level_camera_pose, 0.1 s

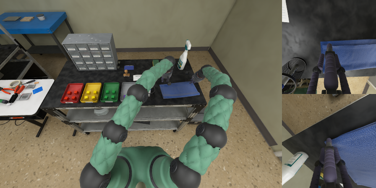R 476 761 673, 3 93 38, 13 37 -92, 29. L 202 694 637, 8 97 25, 81 -21 55, 32. Camera 790, 0 82 57, 100 0 0
R619690418503593538513537408029 L550674409508597525581479555032

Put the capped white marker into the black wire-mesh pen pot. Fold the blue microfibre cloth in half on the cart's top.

R619691419499593537511537408032
